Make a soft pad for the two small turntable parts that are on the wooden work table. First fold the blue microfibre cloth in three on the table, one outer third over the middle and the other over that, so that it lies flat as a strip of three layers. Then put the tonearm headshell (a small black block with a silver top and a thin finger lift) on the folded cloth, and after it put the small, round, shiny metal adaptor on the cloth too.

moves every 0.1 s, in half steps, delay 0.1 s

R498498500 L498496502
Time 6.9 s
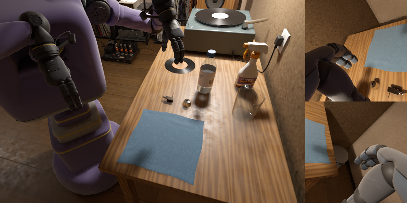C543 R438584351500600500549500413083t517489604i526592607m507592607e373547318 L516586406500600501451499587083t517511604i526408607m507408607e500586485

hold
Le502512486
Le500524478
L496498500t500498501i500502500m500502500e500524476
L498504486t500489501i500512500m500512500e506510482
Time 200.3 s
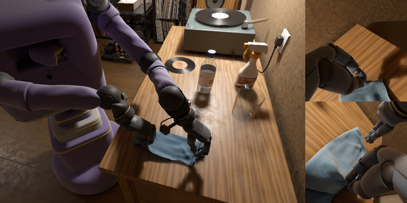C543 R490628338498599490596499472000t515532606i526542607m507542607e395570344 L531631328499599489407503535000t517462605i526458606m507458606e495600415

Lt502480491i500512493m500506497
Lt503477488i500514491m500507496
Lt503477488i500514491m500507496
Lt503478489
Lt503477488i500515491m500508496
hold
Lt503479489i500514492m500507497
Lt503480490i500513492m500506497
Lt503482491i500512493
Lt502482492
hold
Li500511493
Lt502485493i500510495m500504498
Lt502486494i500509495
hold
Lt502487494i500509495
hold
Lt502486494
Lt502484493i500510495
Li500510494m500505497
hold
hold
Lt502483492i500511494
Lt502482492
hold
hold
Lt502484493i500510495
Lt502485493
Li500509495m500504498
Lt502486494
hold
Lt502485493
hold
hold
Li500510494m500505497
Lt502484493
hold
Lt502483492i500511494
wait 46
L488496500502502496500t502484492i500510494
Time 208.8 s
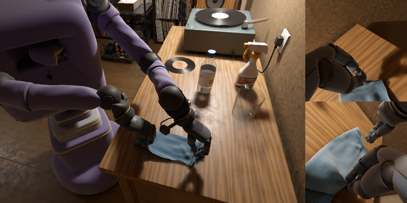C543 R490628338498599490596499472000t515532606i526542607m507542607e395570344 L531631328499599489407503535000t517461605i526458606m507458606e495600415

L478498498506504494500t501494497i500502498m500497500
L470500497508506492500t500512501i500487501m500489501
L468500497510506492500t500523501i500482501m500479502
L472506496508506492500m500483501
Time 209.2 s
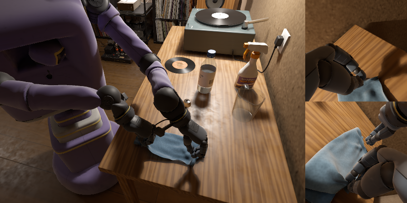C543 R490628338498599490596499472000t515532606i526542607m507542607e395570344 L527631328503600494408505539000t517464605i526452606m507452606e493601414

L478512496506506494500t500517500i500486500m500486500
L484522500t500508500
L488524502
L492518504
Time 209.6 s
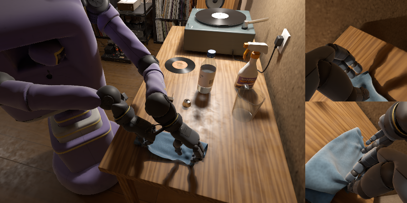C543 R490628338498599490596499472000t515532606i526542607m507542607e395570344 L523635327506600497409507542034t517485606i526435607m507435607e492602414

L496510502
hold
hold
hold
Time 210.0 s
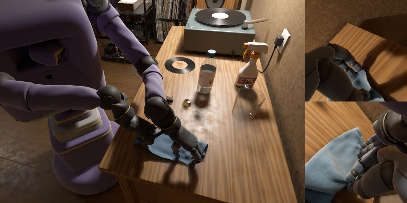C543 R490628338498599490596499472000t515532606i526542607m507542607e395570344 L523637327506600497409507542036t517486606i526434607m507434607e491603414

hold
L498498502
L498502502502498502500
L498504502
L498504500502500504500
L498506500
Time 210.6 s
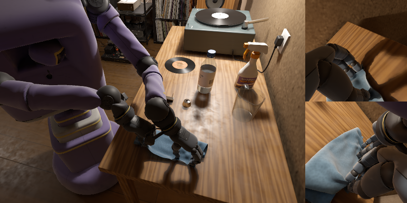C543 R490628338498599490596499472000t515532606i526542607m507542607e395570344 L523638328505600498409505541036t517486606i526434607m507434607e491603414

L498506500
Lt501499500
L496506502
hold
Lt501498500
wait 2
Lt502498500
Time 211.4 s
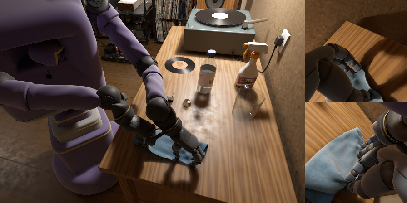C543 R490628338498599490596499472000t515532606i526542607m507542607e395571344 L523638327503600499409504541036t516486606i526434607m507434607e491603413

hold
Lt502497500
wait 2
L498506502500500500500
L498506502502500504500
L498506502504500506500t503497500
hold
L496506502
